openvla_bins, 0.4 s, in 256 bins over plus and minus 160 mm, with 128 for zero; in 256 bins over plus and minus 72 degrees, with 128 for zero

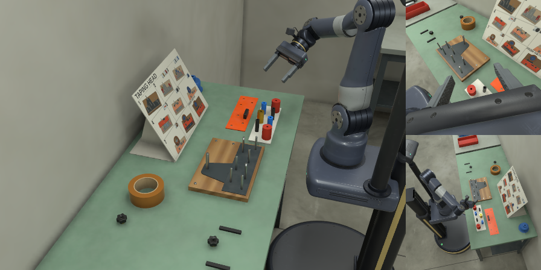R 271 -230 1568, -66 75 -4, -66 -55 51, 80. Base. Camera 997, -1 -81 -58

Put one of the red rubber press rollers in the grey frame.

125 191 154 125 164 139 124 128 128 128
